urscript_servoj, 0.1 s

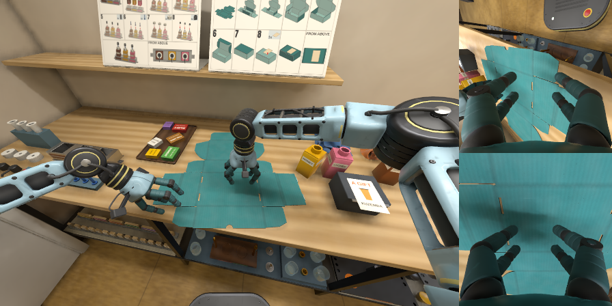R joints 108 19 -112 90 107 -75 -25, 477 -43 57, 0 0 -100, -1 100 0, 52, tips 19 -34 131, 19 34 131, -19 34 131, -19 -34 131. L joints 78 83 -83 127 -64 62 126, 372 180 76, 0 -62 -79, -1 79 -62, 57, tips 19 37 131, 19 -37 131, -19 -37 131, -19 37 131. Torso joints 570. Base. Head 0 43. Camera 136 1 496, 73 0 -68, 0 -100 0
servoj([1.8828, 0.3315, -1.9549, 1.5732, 1.8730, -1.3052, -0.4327]) # right
rq_move(136) # right
set_thumb([0.019, -0.034, 0.131]) # right
set_index([0.019, 0.034, 0.131]) # right
set_middle([-0.019, 0.034, 0.131]) # right
set_ring([-0.019, -0.034, 0.131]) # right
servoj([1.3611, 1.4479, -1.4471, 2.2153, -1.1203, 1.0823, 2.1973]) # left
rq_move(124) # left
set_thumb([0.019, 0.037, 0.131]) # left
set_index([0.019, -0.037, 0.131]) # left
set_middle([-0.019, -0.037, 0.131]) # left
set_ring([-0.019, 0.037, 0.131]) # left
set_torso([0.570])
set_base([0.000, 0.000, 0.0000])
set_head([-0.0019, 0.7501])

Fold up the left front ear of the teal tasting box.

servoj([1.8555, 0.3336, -1.9743, 1.5914, 1.8436, -1.2721, -0.4062]) # right
servoj([1.3285, 1.4426, -1.4711, 2.2172, -1.1511, 1.0413, 2.1841]) # left
rq_move(123) # left
set_thumb([0.019, 0.038, 0.131]) # left
